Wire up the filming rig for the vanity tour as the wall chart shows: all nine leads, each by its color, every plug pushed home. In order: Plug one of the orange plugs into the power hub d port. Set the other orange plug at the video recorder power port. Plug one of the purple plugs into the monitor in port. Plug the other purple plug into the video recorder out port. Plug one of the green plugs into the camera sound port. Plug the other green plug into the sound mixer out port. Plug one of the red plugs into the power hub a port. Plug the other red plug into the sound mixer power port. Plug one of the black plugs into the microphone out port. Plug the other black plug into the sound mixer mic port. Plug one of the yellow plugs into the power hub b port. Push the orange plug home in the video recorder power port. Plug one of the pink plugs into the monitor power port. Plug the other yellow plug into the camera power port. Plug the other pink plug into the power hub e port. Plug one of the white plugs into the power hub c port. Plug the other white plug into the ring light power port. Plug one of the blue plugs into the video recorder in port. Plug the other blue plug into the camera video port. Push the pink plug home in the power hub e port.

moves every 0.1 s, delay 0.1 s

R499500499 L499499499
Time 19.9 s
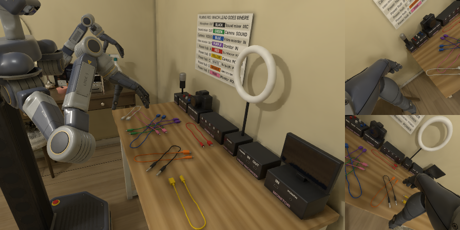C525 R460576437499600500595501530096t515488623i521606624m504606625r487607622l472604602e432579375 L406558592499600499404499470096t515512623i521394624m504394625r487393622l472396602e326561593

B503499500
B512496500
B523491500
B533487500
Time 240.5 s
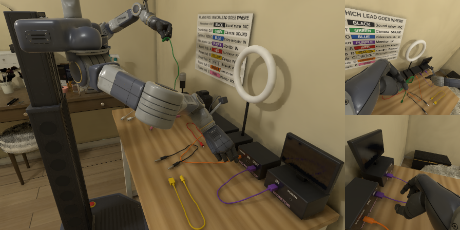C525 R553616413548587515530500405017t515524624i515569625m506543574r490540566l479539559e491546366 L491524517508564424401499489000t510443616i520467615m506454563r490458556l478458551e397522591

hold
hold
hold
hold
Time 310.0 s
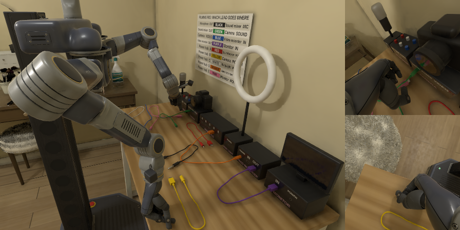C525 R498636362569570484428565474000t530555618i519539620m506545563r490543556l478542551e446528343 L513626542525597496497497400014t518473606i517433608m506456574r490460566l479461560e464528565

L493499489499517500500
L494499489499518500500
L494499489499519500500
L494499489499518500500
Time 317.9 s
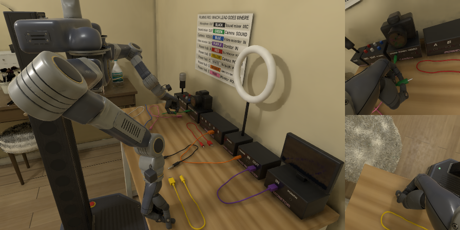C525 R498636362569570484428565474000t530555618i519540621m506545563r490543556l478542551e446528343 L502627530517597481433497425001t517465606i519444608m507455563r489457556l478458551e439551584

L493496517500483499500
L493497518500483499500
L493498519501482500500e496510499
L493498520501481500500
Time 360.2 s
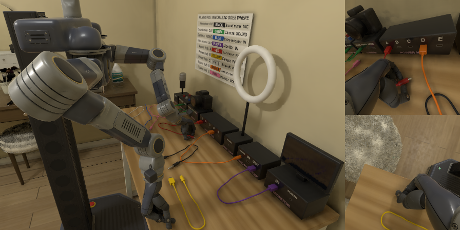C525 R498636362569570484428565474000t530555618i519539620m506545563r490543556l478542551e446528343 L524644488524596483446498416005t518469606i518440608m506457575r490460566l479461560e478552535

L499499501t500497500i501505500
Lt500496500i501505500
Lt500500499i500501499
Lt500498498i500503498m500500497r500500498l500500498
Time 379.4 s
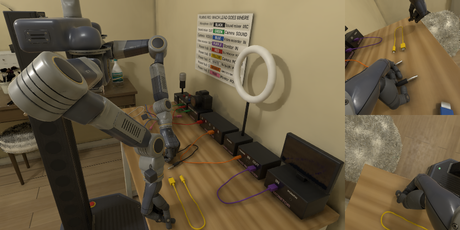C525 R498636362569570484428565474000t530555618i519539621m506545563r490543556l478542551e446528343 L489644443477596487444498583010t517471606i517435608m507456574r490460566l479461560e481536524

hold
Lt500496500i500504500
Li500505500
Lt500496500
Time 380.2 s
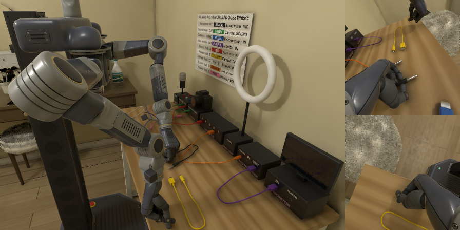C525 R498636362569570484428565474000t530555618i519539621m506545563r490543556l478542551e446528343 L489644443477596487443498582003t517467606i518442608m507456574r490460566l479461560e481536524

Lt501498498i501502498m500500498r500500498l500499498
Lm500500497r500500497l500500497
Lt500496499i500503499m500500497
Lm500500497r500500497l501500497
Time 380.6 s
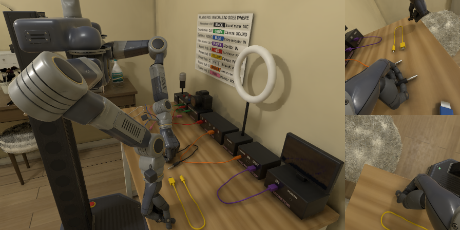C525 R498636362569570484428565474000t530555618i519539621m506545563r490543556l478542551e446528343 L489644443477596487443498582002t518466605i519442607m507456571r490460563l479461557e481537524

Lm500500497r500500497
Li501504499m500500497l501499498
Lt501496498m500500497r500500497l500500498
L499497500i501505498m500500497l500500498
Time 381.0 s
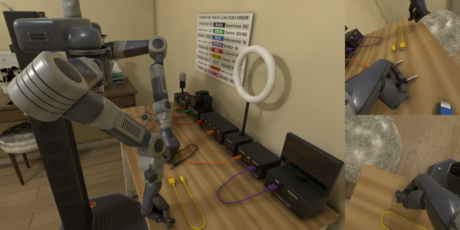C525 R498636362569570484428565474000t530555618i519539621m506545563r490543556l478542551e446528343 L489644443477596487443498582002t518466606i519442608m507456568r490460560l479460554e481537524

L499494500m500500497r500499497l500500498
L498491500
L498489501t500496499i501505498m500499498r500499498l500499498
L499488501
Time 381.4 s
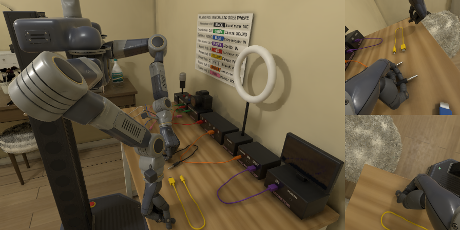C525 R498636362569570484428565474000t530555618i519539621m506545563r490543556l478542551e446528343 L489640443477596487444498583001t518466606i519443608m507456565r490459558l479460552e481533524

L499488501
L499489503500497500500m500499499r500499499l500499499
L500491505500494500500
L501492506501492501500
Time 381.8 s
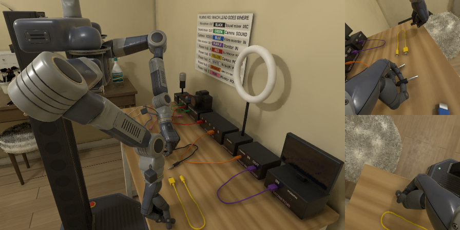C525 R498636362569570484428565474000t530555618i519539620m506545563r490543556l478542551e446528343 L489636444478596486440498580002t518466606i519443608m507455563r490458556l478459551e480530527

L501493506501491501500r499498499
L501493506501491501500
L500494508501491501500
L501495508501490501500
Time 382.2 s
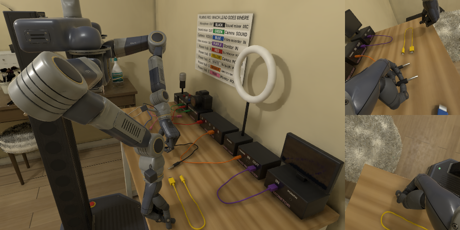C525 R498636362569570484428565474000t530555618i519539620m506545563r490543556l478542551e446528343 L490633447478596484429495570002t518466606i519443608m507454563r490457556l478459551e479532533

L501496508501490501500
L502496510501490501500
L501496511500489501500
L501496512500488501500
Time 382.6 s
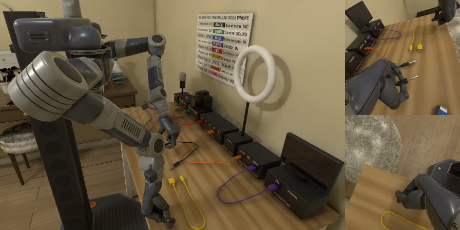C525 R498636362569570484428565474000t530555618i519539620m506545563r490543556l478542551e446528343 L491631451479596482419493558002t518466606i519443608m507454563r489457556l478459551e478536541

L502496514501487501500
L503496515501486502500
L503496516501485502500
L503496517501485502500
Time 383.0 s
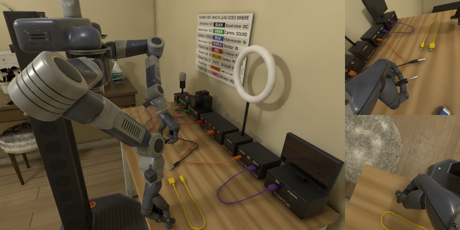C525 R498636362569570484428565474000t530555618i519539620m506545563r490543556l478542551e446528343 L493630457481596479408490539002t518466606i519443608m507454563r489457556l478459551e475539547

L503497517501485502500
L503498519501484502500
L504498521501483502500
L503498523501483502500
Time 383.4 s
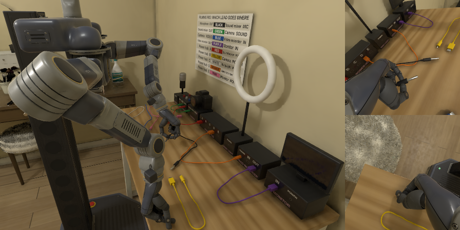C525 R498636362569570484428565474000t530555618i519539620m506545563r490543556l478542551e446528343 L496628465483595475402487515002t517466606i519443608m507454563r489457556l478459551e473541552

L503498525501482502500
L503499527501481501500
L503499528500481501500
L503499529500482501500
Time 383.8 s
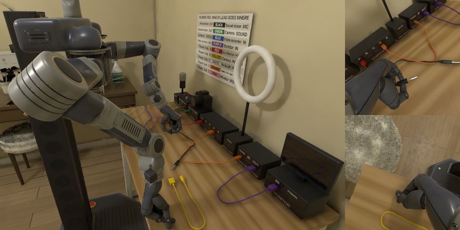C525 R498636362569570484428565474000t530555618i519539620m506545563r490543556l478542551e446528343 L498628476489595472402485487002t517466606i519443608m507454563r489457556l478459551e469543559

L504500530501482500500
L504500531501481500500
L504500532500481500500
L503500533500481500500
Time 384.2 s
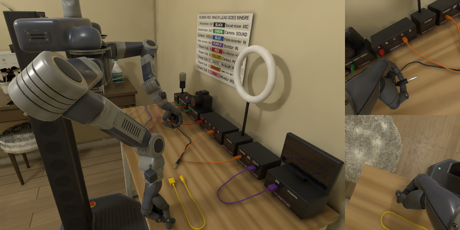C525 R498636362569570484428565474000t530555618i519539620m506545563r490543556l478542551e446528343 L501628490497595470410484459002t517466606i519443608m507454563r489457556l478459551e464544565

L502500534500482500500
L501500533500482500500
L499501533501483500500
L498500532501484500500
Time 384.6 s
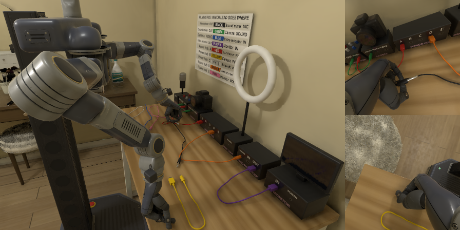C525 R498636362569570484428565474000t530555618i519539620m506545563r490543556l478542551e446528343 L502628504505595471425484436002t517466606i519443608m507454563r489457556l478459551e458545571

L498499531500484500500
L497499530501484499500
L496499530502485499500
L495499529502486499500
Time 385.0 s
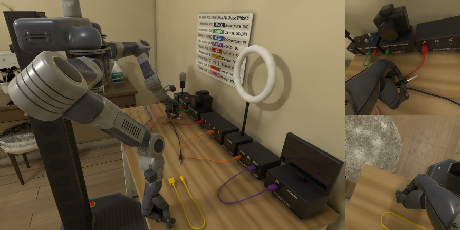C525 R498636362569570484428565474000t530555618i519539620m506545563r490543556l478542551e446528343 L502628518513596474442486420002t517466606i519443608m507454563r489457556l478459551e453545576

L494500528502487499500
L494500526502488499500
L495500525502488500500
L495500524502489500500
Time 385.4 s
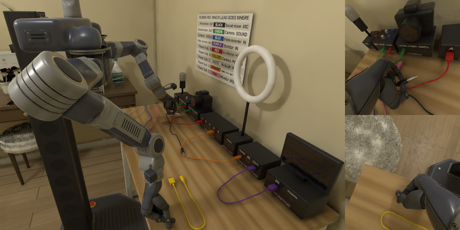C525 R498636362569570484428565474000t530555618i519539620m506545563r490543556l478542551e446528343 L500628530518596479459489410002t517466606i519443608m507454563r489457556l478459551e448544579

L495499524502490499500t502495498
L495499522502490499500
L494499521502490499500
L494500520501491500500e489503506
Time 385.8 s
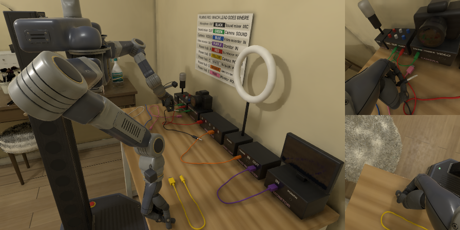C525 R498636362569570484428565474000t530555618i519539620m506545563r490543556l478542551e446528343 L499628540522596485473492404002t519466606i519443608m507454563r489457556l478459551e444544582

L495500520501492500500
L495500519501492499500
L495500518502492499500
L496500511
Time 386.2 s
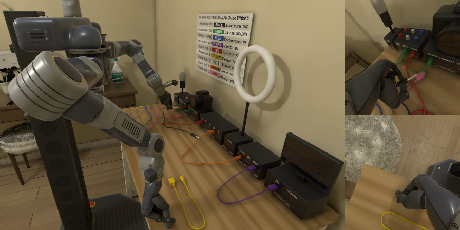C525 R498636362569570484428565474000t530555618i519539620m506545563r490543556l478542551e446528343 L497628549525596490485493401002t519466606i519443608m507454563r489457556l478459551e440545584

L498499504500499500500
L499499500
hold
hold
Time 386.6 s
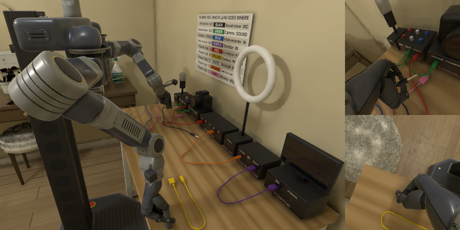C525 R498636362569570484428565474000t530555618i519539620m506545563r490543556l478542551e446528343 L497628550525596490486493401002t519466606i519443608m507454563r489457556l478459551e440544584

hold
L497500505500498500500
L496499510500496500500
L495499514501495500500
L493500517501494500500
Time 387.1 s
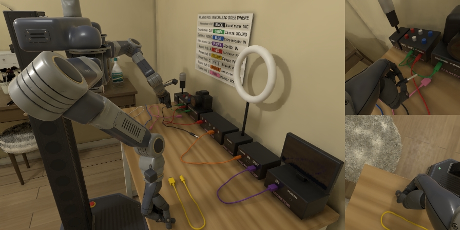C525 R498636362569570484428565474000t530555618i519539620m506545563r490543556l478542551e446528343 L496628554525596492491494401002t519466606i519443608m507454563r489457556l478459551e438544585

L491500521501492500500
L490501525502490500500
L489502530502489500500
L489502534502487500500
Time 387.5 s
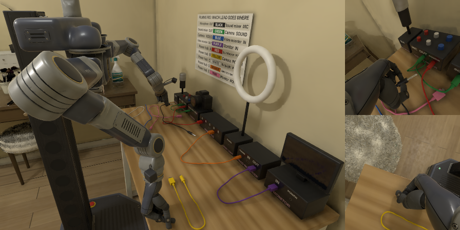C525 R498636362569570484428565474000t530555618i519539620m506545563r490543556l478542551e446528343 L492629565526597498506496400002t519466606i519443608m507454563r489457556l478459551e433543588

L489502535502486500500e485503505
L489503534502487500500t500496499i501505497
L490505534501489500500
L492506534500492501500
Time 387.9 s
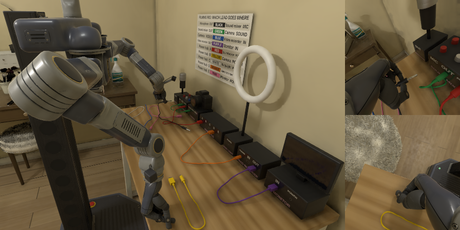C525 R498636362569570484428565474000t530555618i519539620m506545563r490543556l478542551e446528343 L488631581525597505525498403002t519466606i519443608m507454563r489457556l478459551e426543590

L495507532500494501500
L498507528500496501500
L500506522500497501500
L501505517500497500500
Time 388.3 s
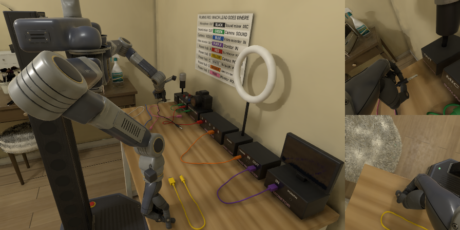C525 R498636362569570484428565474000t530555618i519539620m506545563r490543556l478542551e446528343 L487634594523597506532499405002t519466607i519443608m507454563r489457556l478459551e423543590

L501504513500497500500
L501503510
L500501505
hold
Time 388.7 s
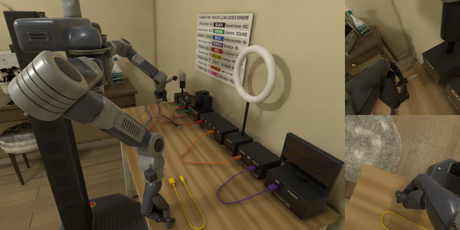C525 R498636362569570484428565474000t530555618i519539620m506545563r490543556l478542551e446528343 L488635598523597507534498406002t519466607i519443608m507454563r489457556l478459551e423544590

hold
hold
hold
hold
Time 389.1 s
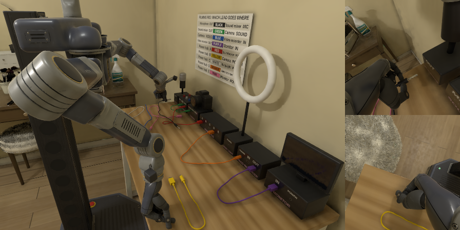C525 R498636362569570484428565474000t530555618i519539620m506545563r490543556l478542551e446528343 L487635598523597507534499406002t519466607i519443608m507454563r489457556l478459551e423544590

hold
hold
hold
hold
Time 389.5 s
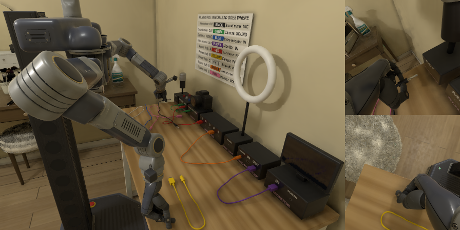C525 R498636362569570484428565474000t530555618i519539620m506545563r490543556l478542551e446528343 L487635598523597507534499406002t519466607i519443608m507454563r489457556l478459551e423544590

hold
hold
hold
hold
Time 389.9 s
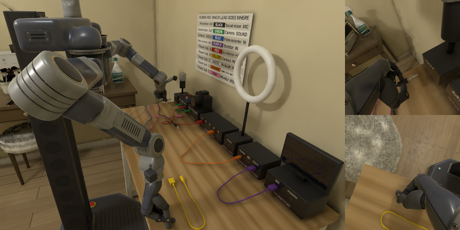C525 R498636362569570484428565474000t530555618i519539620m506545563r490543556l478542551e446528343 L487635598523597507534499406002t519466607i519443608m507454563r489457556l478459551e423544590

hold
hold
hold
hold
hold
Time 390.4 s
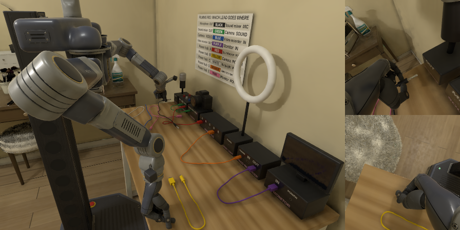C525 R498636362569570484428565474000t530555618i519539620m506545563r490543556l478542551e446528343 L487635598523597507534499406002t519466607i519443608m507454563r489457556l478459551e423544590

hold
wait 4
Lt500495497
hold
hold
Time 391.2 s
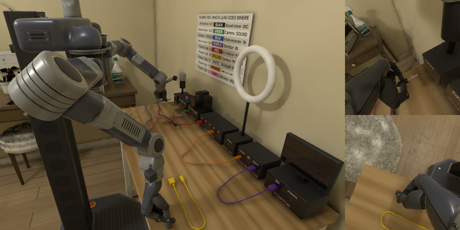C525 R498636362569570484428565474000t530555618i519539620m506545563r490543556l478542551e446528343 L487635598523597507534499406002t518466606i519443608m507454563r489457556l478459551e423544590

hold
hold
hold
hold
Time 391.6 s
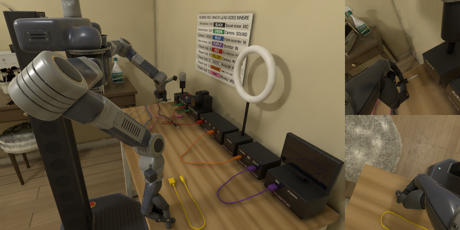C525 R498636362569570484428565474000t530555618i519539620m506545563r490543556l478542551e446528343 L487635598523597507534499406002t518466606i519443608m507454563r489457556l478459551e423544590

Ri505476483
hold
hold
Ri506475482
